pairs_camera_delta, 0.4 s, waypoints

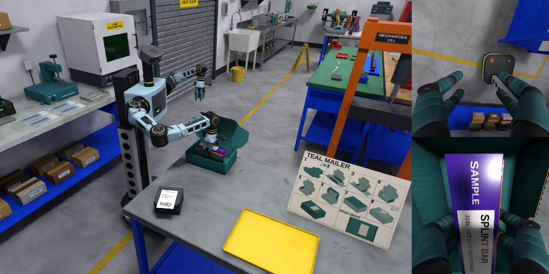R 28 88 1569, -3 86 51, -46 44 -77, 45, tips 19 -31 131, 19 30 131, -19 30 130, -19 -31 131. L -48 -307 2078, -6 93 36, -24 33 -91, 59, tips 19 38 131, 19 -37 131, -19 -38 131, -19 38 131. Base. Camera 950, 2 -86 -51

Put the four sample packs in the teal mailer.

R: position x=-2 y=+41 z=+26 rotation rx=+0.2 ry=+0.1 rz=-0.2 grip=-15 thumb thumb_x=+0 thumb_y=+8 thumb_z=-1 index index_x=+0 index_y=-15 index_z=-3 middle middle_x=+0 middle_y=-16 middle_z=-4 ring ring_x=+0 ring_y=+17 ring_z=-4 | L: position x=+0 y=+0 z=+0 rotation rx=+0.1 ry=+0.0 rz=+0.0 grip=+1 thumb thumb_x=+0 thumb_y=+0 thumb_z=+0 index index_x=+0 index_y=+0 index_z=+0 middle middle_x=+0 middle_y=+0 middle_z=+0 ring ring_x=+0 ring_y=+0 ring_z=+0 | base forward=+0 left=+0 turn_left=+0.0
